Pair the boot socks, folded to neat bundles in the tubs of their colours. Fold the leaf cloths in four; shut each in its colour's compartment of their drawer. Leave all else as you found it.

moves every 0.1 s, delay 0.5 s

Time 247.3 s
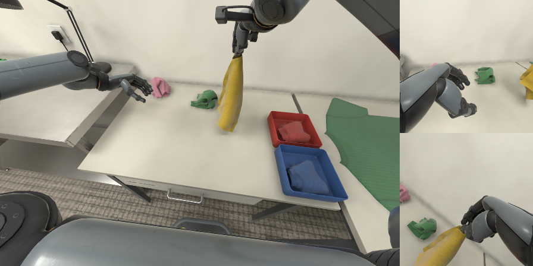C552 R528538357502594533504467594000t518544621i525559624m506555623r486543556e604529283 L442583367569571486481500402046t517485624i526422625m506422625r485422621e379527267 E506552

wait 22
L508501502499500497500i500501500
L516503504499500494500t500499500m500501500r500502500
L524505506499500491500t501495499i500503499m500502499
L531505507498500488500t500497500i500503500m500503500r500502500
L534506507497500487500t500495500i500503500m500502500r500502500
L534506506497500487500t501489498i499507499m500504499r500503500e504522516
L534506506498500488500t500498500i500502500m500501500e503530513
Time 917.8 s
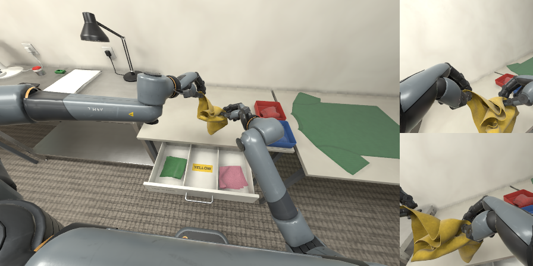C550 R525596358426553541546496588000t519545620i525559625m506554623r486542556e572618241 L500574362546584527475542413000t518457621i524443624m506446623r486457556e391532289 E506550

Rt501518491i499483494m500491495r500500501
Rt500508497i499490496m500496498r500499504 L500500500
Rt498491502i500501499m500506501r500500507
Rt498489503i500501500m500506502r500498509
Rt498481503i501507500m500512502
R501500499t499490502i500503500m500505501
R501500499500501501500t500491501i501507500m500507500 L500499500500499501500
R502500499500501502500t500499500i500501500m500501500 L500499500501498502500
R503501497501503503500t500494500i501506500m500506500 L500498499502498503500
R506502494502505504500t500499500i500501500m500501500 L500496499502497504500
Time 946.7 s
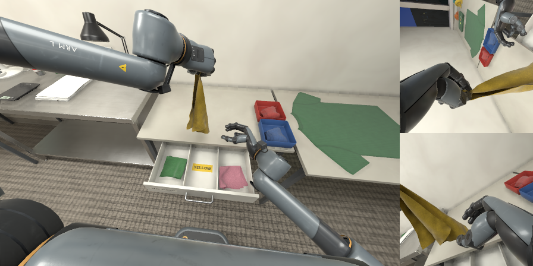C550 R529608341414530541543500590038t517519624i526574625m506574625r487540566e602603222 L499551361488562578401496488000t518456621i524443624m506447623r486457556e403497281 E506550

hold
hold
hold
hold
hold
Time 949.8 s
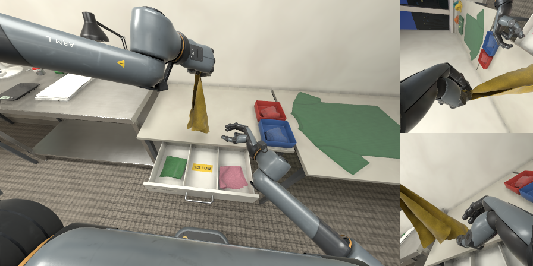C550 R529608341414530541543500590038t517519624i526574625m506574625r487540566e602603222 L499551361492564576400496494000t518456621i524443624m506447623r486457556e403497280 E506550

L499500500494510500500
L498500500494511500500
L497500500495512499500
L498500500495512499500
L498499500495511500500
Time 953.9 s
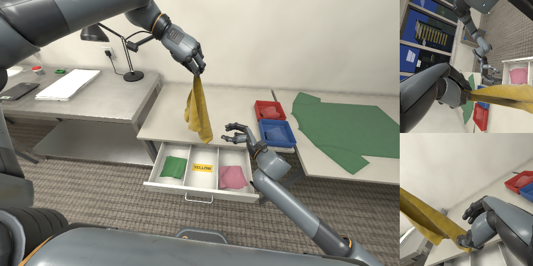C550 R529608341414530541543500590038t517519624i526574625m506574625r487540566e603603222 L496551361541585533428508569000t518455621i524443624m506447623r486457556e405519298 E506550

hold
hold
hold
hold
hold
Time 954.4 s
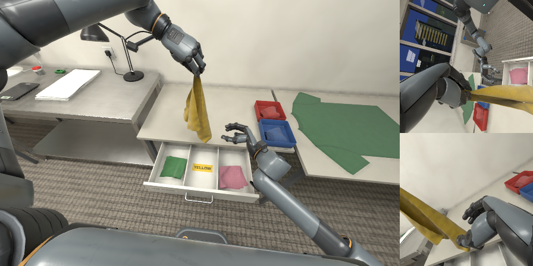C550 R529608341414530541543500590038t517519624i526574625m506574625r487540566e602603222 L496551361541585533428508569000t518455621i524443624m506447623r486457556e405519298 E506550

hold
hold
hold
hold
hold
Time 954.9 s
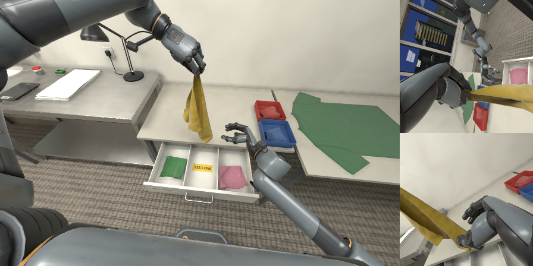C550 R529608341414530541543500590038t517519624i526574625m506574625r487540566e603603222 L496551361541585533428508569000t518455621i524443624m506447623r486457556e405519298 E506550

hold
hold
hold
hold
hold
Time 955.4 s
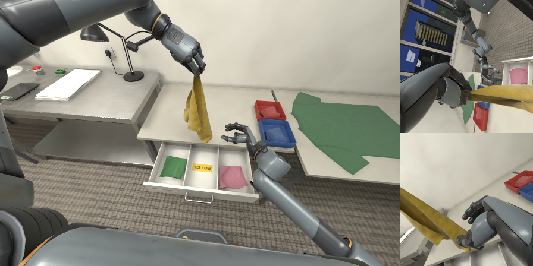C550 R529608341414530541543500590038t517519624i526574625m506574625r487540566e603603222 L496551361541585533428508569000t518455621i524443624m506447623r486457556e405519298 E506550

hold
hold
hold
hold
hold
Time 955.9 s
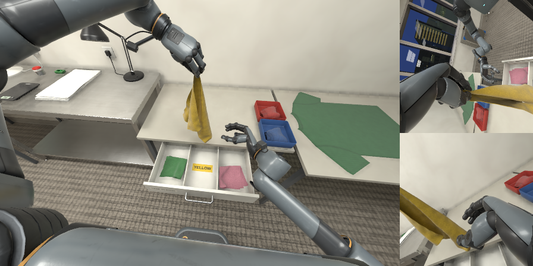C550 R529608341414530541543500590038t517519624i526574625m506574625r487540566e603603222 L496551361541585533428508569000t518455621i524443624m506447623r486457556e405519298 E506550

hold
hold
hold
hold
hold
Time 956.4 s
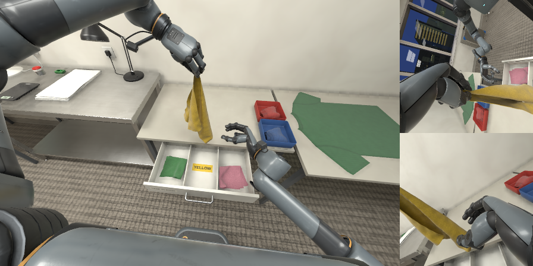C550 R529608341414530541543500590038t517519624i526574625m506574625r487540566e603603222 L496551361541585533428508569000t518455621i524443624m506447623r486457556e405519298 E506550

hold
hold
hold
hold
hold
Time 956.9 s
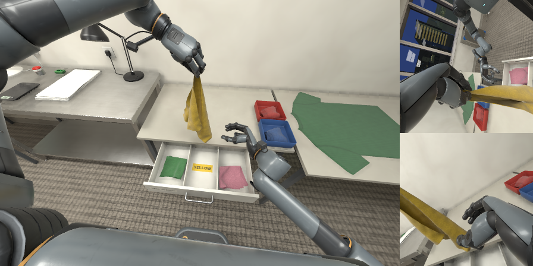C550 R529608341414530541543500590038t517519624i526574625m506574625r487540566e603603222 L496551361541585533428508569000t518455621i524443624m506447623r486457556e405519298 E506550

R499499500
R495495499500501500500
R489490499
R483485500501501501500
R479482501501502501500
R477482501e489508513 L500500500
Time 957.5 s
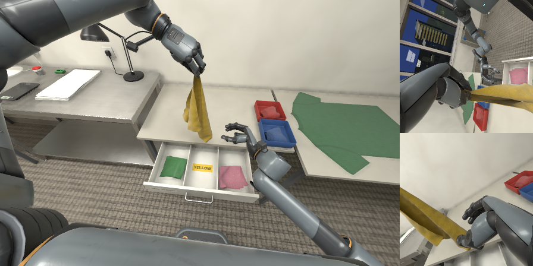C550 R529608341414530541543500590038t517519624i526574625m506574625r487540566e603603222 L496551361541585533428508569000t518455621i524443624m506447623r486457556e405519298 E506550

R477483501500502501500e489508515
R476484503501502501500
R476487504501502501500
R478490506501502502500
R481491507501502502500
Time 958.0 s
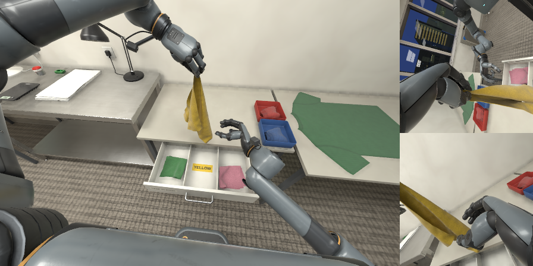C550 R521602341415528544545500589038t517519624i526574625m506574625r487540566e599607225 L496551361541585533428508568000t518455621i524443624m506447623r486457556e405519298 E506550

R484493506
R489495505501501501500
R495498503
hold
hold
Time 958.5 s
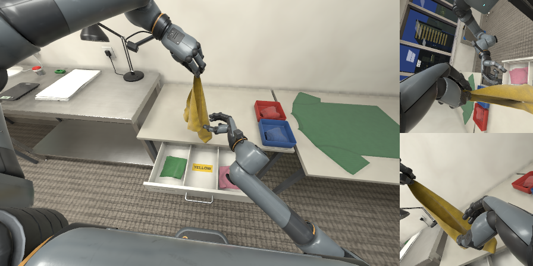C550 R509594344416526547549500587038t517519624i526574625m506574625r487540566e589613232 L496551361541585533428508569000t518455621i524443624m506447623r486457556e405519298 E506550

R498500502
R495501504
R492502506
R490503507t500501500e494501509
R490503507
R490503507
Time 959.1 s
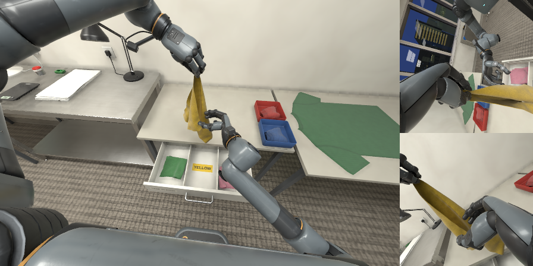C550 R505593346416524548550499587038t517519624i526574625m506574625r487540566e584615236 L496551361541585533428508569000t518455621i524443624m506447623r486457556e405519298 E506550

R489504507t500505499i500498500m500497499
R489505507t500503500m500497500
R492505505t500502500i500499500m500499500
R495506502t500507499i500497500m500497500r500500498
R498506500t500504500i500495500m500496500r500500501
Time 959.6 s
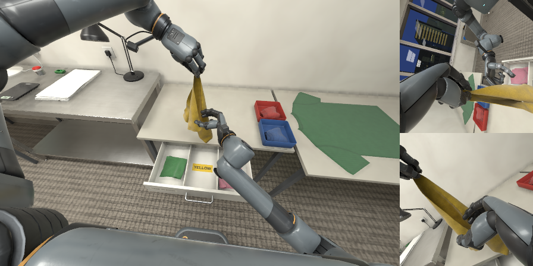C550 R501594349416524548550499587038t517520624i526574625m506574625r487540566e580616239 L496551361541585533428508568000t518455621i524443624m506447623r486457556e405519298 E506550

R500506499t500504500i499493500m500493500r500500501
R501504499t500503500r500500501
R500503499i500495500m500495500
R500502499t500503500i500496500m500496500
Rt500503500
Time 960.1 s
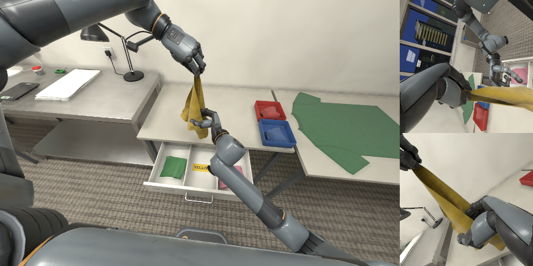C550 R496597352416524548550499587031t517524624i526572625m506571625r487540566e576617242 L496551361541585533428508568000t518455621i524443624m506447623r486457556e405519298 E506550

Rm500498499
Rt500508498i500495499m500495498r500500498
Rt500501500i500499500m500499500r500500499
Rt500505498i500497499m500497499r500500499
Rt500497501i500502500m500502501r500500501
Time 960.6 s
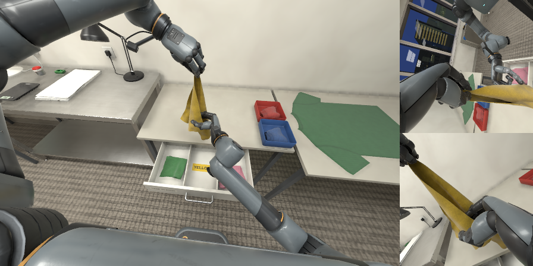C550 R496599352416524548550499587017t517530623i525563625m506563625r487540567e575617240 L496551361541585533428508569000t518455621i524443624m506447623r486457556e405519298 E506550

Rm500502501
R500500500i500502501
hold
hold
hold
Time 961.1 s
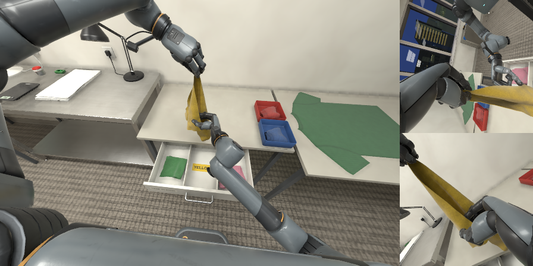C550 R496599351416524548550499587008t517535623i525560624m506559624r487540566e575617240 L496551361541585533428508569000t518455621i524443624m506447623r486457556e405519298 E506550

hold
hold
hold
hold
hold
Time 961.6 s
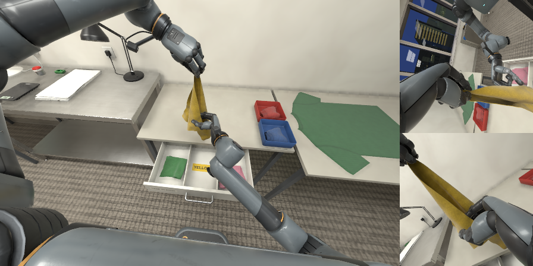C550 R496599352416524548550499587012t517532623i525561625m506561625r487540566e575617240 L496551361541585533428508569000t518455621i524443624m506447623r486457556e405519298 E506550

hold
hold
hold
hold
hold
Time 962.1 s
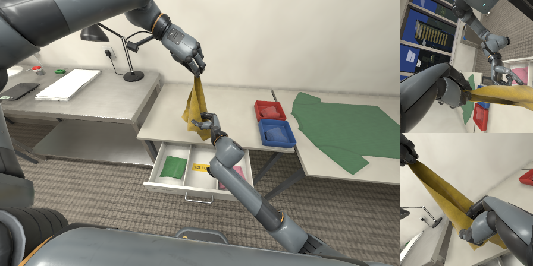C550 R496599352416524548550499587012t517532623i525561625m506561625r487540566e575617240 L496551361541585533428508569000t518455621i524443624m506447623r486457556e405519298 E506550

hold
hold
hold
hold
hold
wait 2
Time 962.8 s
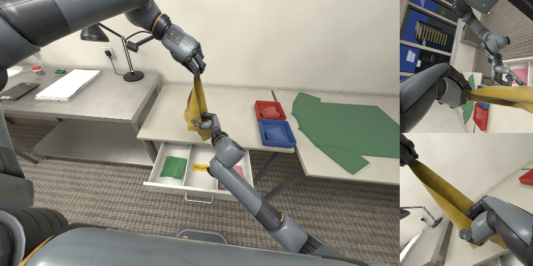C550 R496599352416524548550499587012t517532623i525561625m506561625r487540566e575617240 L496551361541585533428508569000t518455621i524443624m506447623r486457556e405519298 E506550

hold
hold
hold
R500502500
R501505499
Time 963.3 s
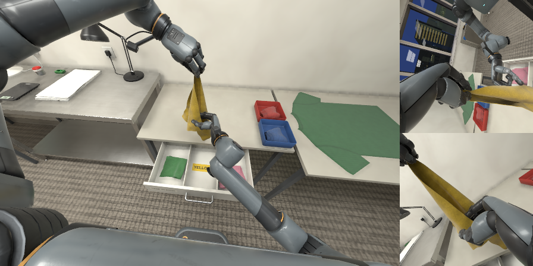C550 R496599352416524548550499587012t517532623i525561625m506561625r487540566e575617240 L496551361541585533428508569000t518455621i524443624m506447623r486457556e405519298 E506550

R502507499
R502508499
R501509499
R501510498499500500500e501500496
R502510498e502499496
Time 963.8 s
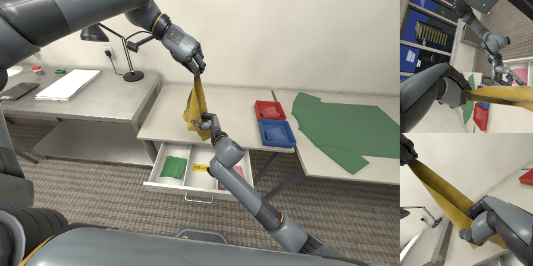C550 R496600352416524548550499587012t517532623i525561625m506561625r487540566e575617240 L496551361541585533428508569000t518455621i524443624m506447623r486457556e405519298 E506550

R502509499e501500495
R502508499
R502507499
R502506499
R501504499
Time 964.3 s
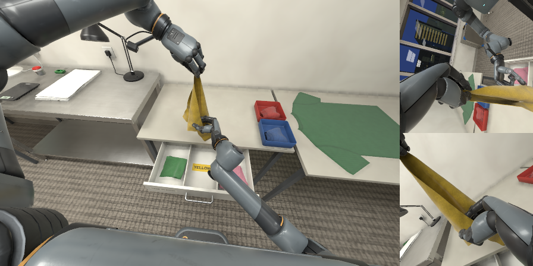C550 R497604351416525548550500587012t517532623i525561625m506561625r487540566e574618237 L496551361541585533428508569000t518455621i524443624m506447623r486457556e405519298 E506550

R500502500
hold
hold
hold
hold
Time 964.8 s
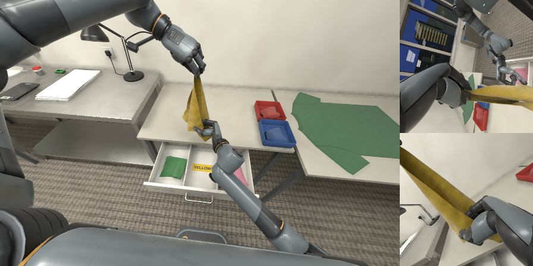C550 R498609350416525548550500587012t517532623i525561625m506561625r487540566e574618235 L496551361541585533428508569000t518455621i524443624m506447623r486457556e405519298 E506550

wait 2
R502501498
R504503497
R505503497
R505503497
R505503497501500500500
R504503497
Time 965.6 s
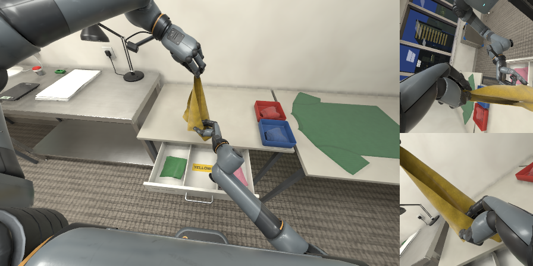C550 R498609350416525548550500587012t517532623i525561625m506561625r487540566e574618234 L496551361541585533428508569000t518455621i524443624m506447623r486457556e405519298 E506550

hold
hold
hold
R503500498
R506499497499500500500t500502500i500498500m500498500
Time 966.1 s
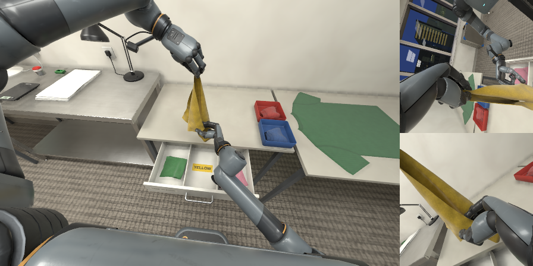C550 R500610349416524548550500587012t517532623i525561625m506561625r487540566e575618232 L496551361541585533428508569000t518455621i524443624m506447623r486457556e405519298 E506550

R505499498t500504499i500497499m500498499
Rt500502500i500499500m500499500
hold
Rt500498500
Rt500506499i500496499m500497499r500500499
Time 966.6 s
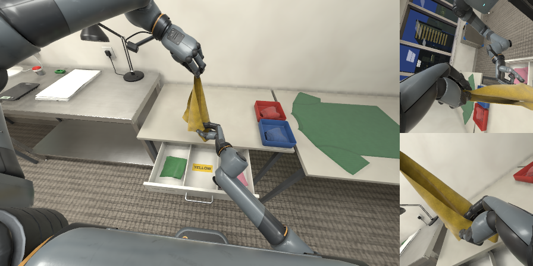C550 R501611348416524548550499587012t517532623i525561625m506561625r487540566e575618230 L496551361541585533428508569000t518455621i524443624m506447623r486457556e405519298 E506550

Rt501513496i499492497m500493497r500500497
Rt502517494i499491497m500492496
Ri499493498m500494497r500500497
Rr500500497
Rr500500497
Rt501511496m500496499r500500497
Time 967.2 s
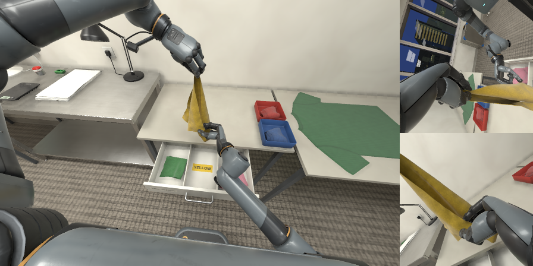C550 R502611348416525548550500587007t517535623i525559625m506559624r487540566e576618230 L496551361541585533428508569000t518455621i524443624m506447623r486457556e405519298 E506550

Rr500500497
hold
Rt502512495i499493497m500495498r500501498
hold
Rr500501499
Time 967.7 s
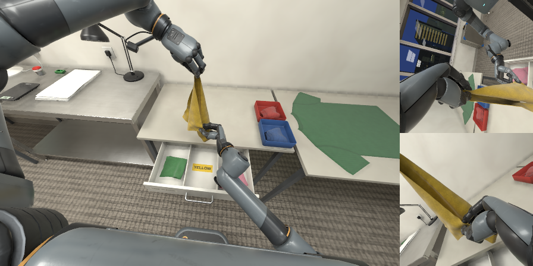C550 R502611348416525548550500587000t517542621i524555624m506554622r487540561e576618230 L496551361541585533428508569000t518455621i524443624m506447623r486457556e405519298 E506550

Rr500501499
Rr500501499
Rr500501499
hold
hold
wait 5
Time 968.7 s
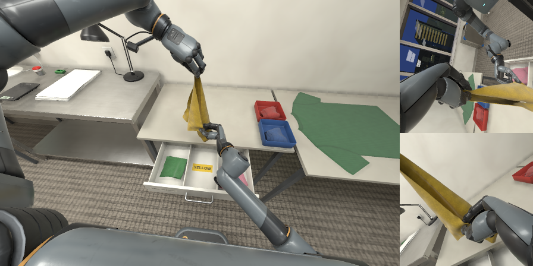C550 R502611348416525548550500587000t517543621i524555624m506553623r486543556e576618230 L496551361541585533428508569000t518455621i524443624m506447623r486457556e405519298 E506550

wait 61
Rt502511496
hold
hold
R502499499 L500500500499498501500
R504498499500500499500 L500500500498495501500
R506497500500499498500 L500500499497492501500e494505497
R508494500499498498500 L500499499496488501500
R509493500499498497500 L500500500496486501500
R510493500500499496500 L500499500496486501500
R510494499500499497500e520490507 L500500499496486501500
R510494499499498497500e521489508 L500500499496486501500
R510494499499498497500e519489507 L499500500495486501500
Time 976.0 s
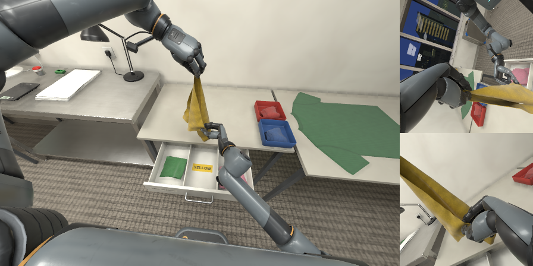C550 R504610348416526547549499587000t517543621i524555624m506553623r486543556e579617231 L496551361536587533422509561000t518455621i524443624m506447623r486457556e404519297 E506550

R510493500499498496500 L499500500495486501500
R510493500499499496500 L500500500496486501500
R511494499500499497500 L500501500496486501500
R511494499500498497500 L499500499496486500500
R510493500499498496500 L499500499496487499500
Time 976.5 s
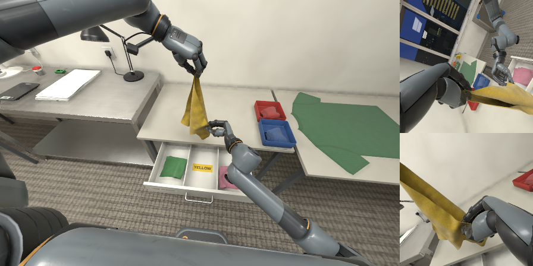C550 R509606347416532544546498589000t517543621i524555624m506553623r486543556e589612235 L495551361525590535408512537000t518455621i524443624m506447623r486457556e401517294 E506550

R510493500499498495500 L499500500496487498500
R510494500499497494500 L499501501496486498500e498491492
R510494500499497495500 L499501500496486497500
R511494499499498495500 L500500499496486497500
R511493499499498495500 L499501499496486497500
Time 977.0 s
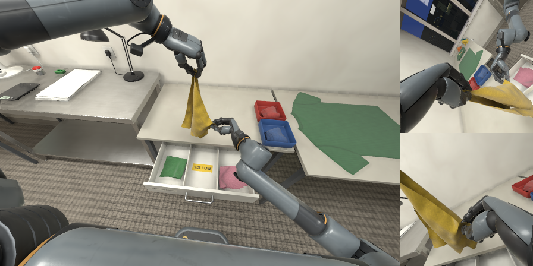C550 R515603347417538541543496590000t517543621i524555624m506553623r486543556e599606237 L495552361516593532401513511000t518455621i524443624m506447623r486457556e399514291 E506550

R511493500499498495500t502511496 L499501500496486497500
R510493500500497495500 L499501500496487497500
R511494500499497495500 L499502500496487497500
R511493500499498495500 L499502500496486497500
R511493500499498494500 L499502500496486497500
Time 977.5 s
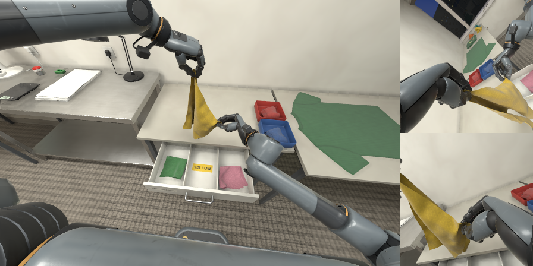C550 R521600347420546537539494592000t517543621i524555624m506553623r486543556e608597240 L494552361512595528403517484000t518455621i524443624m506447623r486457556e398510287 E506550

R511493500499497494500e514473504 L499502499496486497500
R511492500500497493500e513472504 L498503499496486496500
R512492500500498492500e512472503 L498504499496487496500
R513491500499498491500 L498506499496487496500
R513490500499498491500 L498507500497486495500
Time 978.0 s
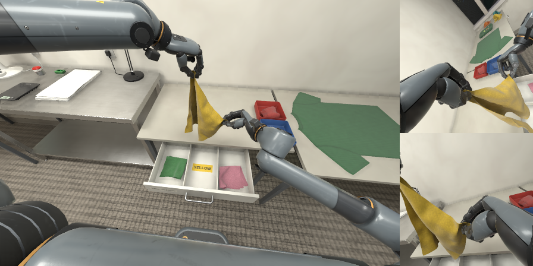C550 R527597346423554533534492594000t516543621i524555624m506553623r486543556e616586242 L493553361511597523411520459000t518455621i524443624m506448623r486457556e397508284 E506550

R512490499499498491500 L498508499497486495500e498500497
R513491499500498491500 L498509498496486495500
R513491499500498491500 L498510498496487495500
R512492500499497491500 L498513498496487495500
R512493500499497490500 L498513498496486496500m500505498
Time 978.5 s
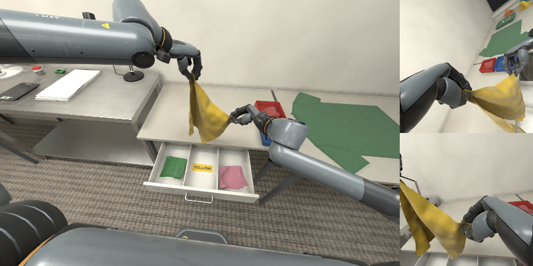C550 R533593347430565529528488595000t516543621i524555624m506553623r486543556e622571244 L492556361513597519426522436000t518455621i524443624m506448623r486457556e396507282 E506550

R512495500499498489500 L499515497497486496500
R512496500499499488500 L500517496497487495500i499509497
R511495500500499487500 L500520494497486495500t501489495
R511495500500499486500 L501524493497486496500
R510497500499499485500 L502526493498486496500
